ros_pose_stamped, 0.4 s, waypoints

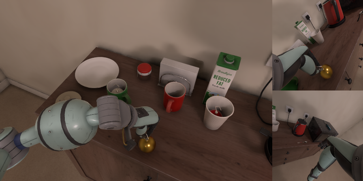R 454 6 1259, 0 0 -100, 100 0 0, 96, tips 15 -12 123, 21 106 124, 4 106 125, -13 107 122. L 426 468 960, -1 0 -100, -96 -28 1, 0, tips 15 -39 124, 17 -51 125, 6 -44 72, -10 -40 63. Camera 302 171 1561, 19 61 -77, 95 -33 -2
right_pose: {position: {x: 0.4536, y: 0.0062, z: 1.2594}, orientation: {x: 0.707, y: 0.707, z: -0.001, w: 0.001}}
right_gripper: {position: 0.0960}
right_thumb: {thumb_x: 0.0149, thumb_y: -0.0119, thumb_z: 0.1231}
right_index: {index_x: 0.0211, index_y: 0.1056, index_z: 0.1242}
right_middle: {middle_x: 0.0039, middle_y: 0.1062, middle_z: 0.1253}
right_ring: {ring_x: -0.0126, ring_y: 0.1067, ring_z: 0.1216}
left_pose: {position: {x: 0.4264, y: 0.4680, z: 0.9598}, orientation: {x: 0.801, y: -0.598, z: -0.002, w: 0.003}}
left_gripper: {position: 0.0000}
left_thumb: {thumb_x: 0.0154, thumb_y: -0.0390, thumb_z: 0.1236}
left_index: {index_x: 0.0171, index_y: -0.0507, index_z: 0.1254}
left_middle: {middle_x: 0.0064, middle_y: -0.0437, middle_z: 0.0716}
left_ring: {ring_x: -0.0099, ring_y: -0.0403, ring_z: 0.0633}

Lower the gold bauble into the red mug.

right_pose: {position: {x: 0.4535, y: 0.0062, z: 1.2594}, orientation: {x: 0.707, y: 0.707, z: 0.000, w: 0.001}}
left_pose: {position: {x: 0.4318, y: 0.4738, z: 0.9866}, orientation: {x: 0.802, y: -0.598, z: -0.002, w: 0.003}}
left_thumb: {thumb_x: 0.0159, thumb_y: -0.0420, thumb_z: 0.1226}
left_index: {index_x: 0.0176, index_y: -0.0476, index_z: 0.1244}
left_middle: {middle_x: 0.0064, middle_y: -0.0437, middle_z: 0.0687}
left_ring: {ring_x: -0.0099, ring_y: -0.0408, ring_z: 0.0615}
